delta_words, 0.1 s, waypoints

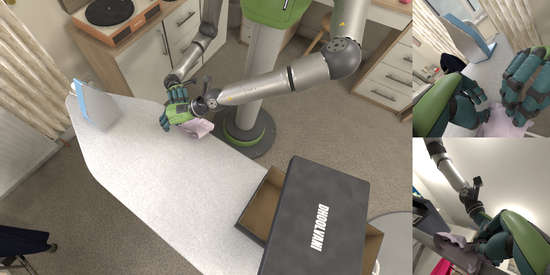R -94 686 483, 29 17 -94, 12 -98 -14, 0, tips 15 39 125, 22 51 126, 4 48 126, -13 47 121, -28 49 110. L -144 688 423, -31 95 1, 95 31 2, 16, tips 15 -31 124, 21 -62 125, 4 -63 125, -12 -63 122, -28 -65 109. Camera 1588, -2 89 46, 100 2 0

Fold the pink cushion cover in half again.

R left 2 up 1 near 2 tipaway 0t501517494i498489496m500496498r500501500l500501500 L up 5 ccw 1 open 3t499503501i500500500r500501500
